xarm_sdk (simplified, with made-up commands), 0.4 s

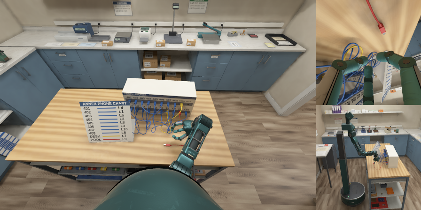R 484 -107 92, 10 71 -70, -46 66 59, 20, tips 0 -10 152, 24 14 152, -15 8 153. Base. Head 0 50. Camera 107 0 810, 64 0 -77, 0 -100 0
arm.set_servo_cartesian([484.1, -107.3, 91.7, 139.8, 23.3, -163.2])
arm.set_gripper_position(115)
arm.move_thumb(0.0, -10.3, 152.2)
arm.move_index(24.0, 13.8, 152.2)
arm.move_middle(-14.6, 8.4, 153.0)
base.move(0.0, 0.0, 0.0)
head.move(-0.1, 50.0)

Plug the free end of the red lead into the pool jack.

arm.set_servo_cartesian([452.3, -88.2, 61.5, 139.5, 28.2, -148.6])
arm.move_index(23.7, 13.8, 151.7)
arm.move_middle(-14.5, 8.5, 152.9)
base.move(0.1, 0.0, 0.0)
